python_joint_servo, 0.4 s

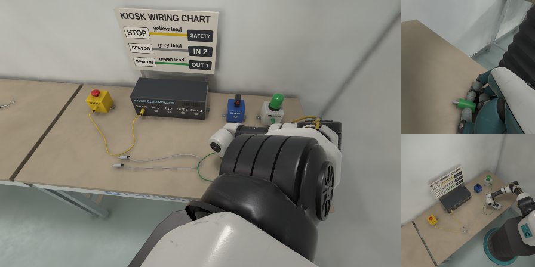R joints -32 54 88 -119 100 44, 38 -436 -4, -27 -33 -91, -78 63 0, 2, tips 18 34 106, 19 58 108, 7 44 65, -10 41 58, -21 40 53. Torso joints 433. Base. Head -57 53. Camera 31 -68 727, 33 -50 -80, -84 -55 0
arm.servo_j([-0.559, 0.947, 1.527, -2.085, 1.742, 0.768])
arm.gripper.move(0.002)
arm.move_thumb(0.018, 0.034, 0.106)
arm.move_index(0.019, 0.058, 0.108)
arm.move_middle(0.007, 0.044, 0.065)
arm.move_ring(-0.010, 0.041, 0.058)
arm.move_little(-0.021, 0.040, 0.053)
torso.move(0.433)
base.move(0.000, 0.000, 0.000)
head.move(-0.988, 0.925)

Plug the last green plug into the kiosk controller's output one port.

arm.servo_j([-0.596, 1.010, 1.578, -2.020, 1.729, 0.801])
arm.gripper.move(0.000)
arm.move_thumb(0.019, 0.043, 0.102)
arm.move_index(0.021, 0.049, 0.103)
arm.move_middle(0.007, 0.045, 0.063)
arm.move_ring(-0.011, 0.042, 0.056)
arm.move_little(-0.021, 0.041, 0.051)
